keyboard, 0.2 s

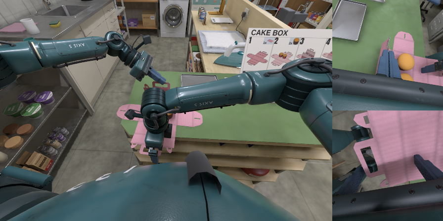R -28 438 220, 0 100 1, 13 -1 99, 109. L -16 326 438, 76 64 -9, -12 0 -99, 0. Base. Head 12 49. Camera 1331, 0 76 65, 100 0 0

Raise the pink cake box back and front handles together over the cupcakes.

L> a1 r1 s12 x1
